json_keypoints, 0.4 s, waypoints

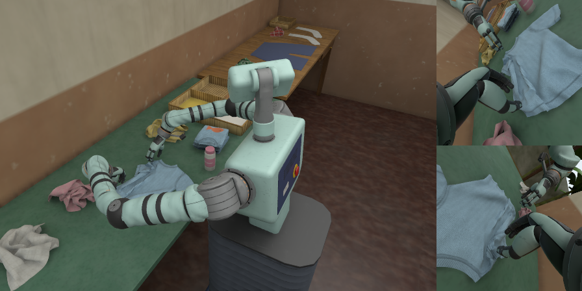R 579 -106 87, 23 -1 -97, 15 99 3, 29, tips 13 19 104, 17 61 105, 4 61 105. L 606 111 85, 13 0 -99, -11 99 -1, 30, tips 13 -18 104, 18 -61 105, 3 -60 105. Base. Camera -202 767 1016, 37 -71 -60, -88 -47 2
{"right": {"points": [552.0, -105.8, 203.5, 575.6, -130.8, 85.9, 583.3, -82.0, 87.4], "thumb": [12.7, 18.6, 104.2], "index": [17.4, 60.7, 105.3], "middle": [3.5, 60.5, 105.2]}, "left": {"points": [591.2, 111.0, 203.6, 603.5, 136.1, 84.3, 609.1, 86.4, 84.9], "thumb": [12.8, -17.9, 104.4], "index": [17.7, -60.7, 105.2], "middle": [3.3, -60.4, 105.3]}, "base": [0.0, 0.0, 0.000]}

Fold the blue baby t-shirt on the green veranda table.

{"right": {"points": [545.3, -99.0, 214.6, 553.4, -123.8, 94.8, 561.0, -74.5, 95.5], "thumb": [12.8, 18.6, 104.2], "index": [17.3, 60.9, 105.3], "middle": [3.6, 60.7, 105.2]}, "left": {"points": [557.3, 115.2, 213.3, 566.3, 139.9, 93.6, 570.8, 90.1, 94.0], "thumb": [12.7, -18.2, 104.2], "middle": [3.3, -60.2, 105.2]}, "base": [0.1, 0.0, 0.000]}
